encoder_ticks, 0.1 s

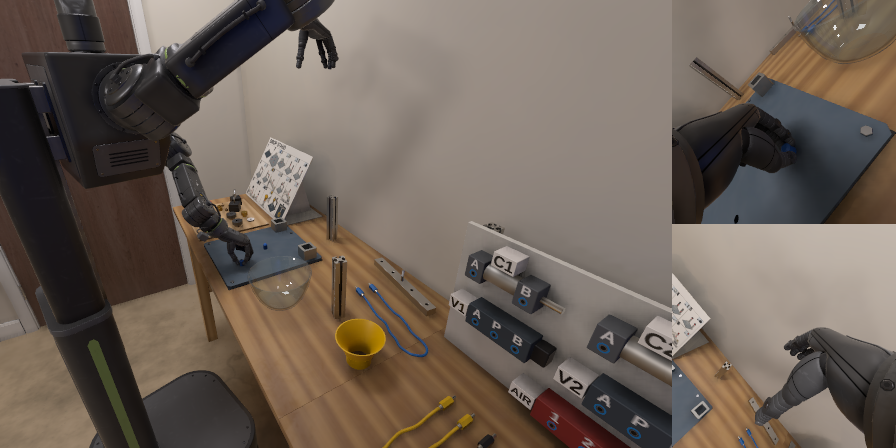R joints 134 41 -103 101 94 -81 60, 516 -142 582, 0 0 -100, 100 0 0, 81, tips 13 -10 103, 18 89 104, 3 89 105, -11 90 102, -24 88 86. L joints 48 22 -117 107 -5 -64 95, 305 -27 19, -1 -6 -100, -88 48 -2, 6, tips 12 -30 104, 20 -47 105, 5 -49 104, -9 -36 47, -18 -35 43. Torso joints 850. Base. Camera -139 -853 590, 65 62 -44, 69 -72 2
3575,2509,877,3200,3115,1127,2729,81,13,-10,103,18,89,104,3,89,105,-11,90,102,-24,88,86,2598,2298,719,3269,1988,1325,3130,6,12,-30,104,20,-47,105,5,-49,104,-9,-36,47,-18,-35,43,850,0,0,2048

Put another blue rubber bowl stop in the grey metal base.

3575,2508,877,3197,3116,1127,2727,81,13,-10,103,18,89,104,3,89,105,-11,90,102,-24,88,86,2602,2298,718,3273,1992,1321,3130,0,14,-41,101,18,-41,103,5,-45,103,-9,-36,47,-18,-35,43,849,0,0,2048
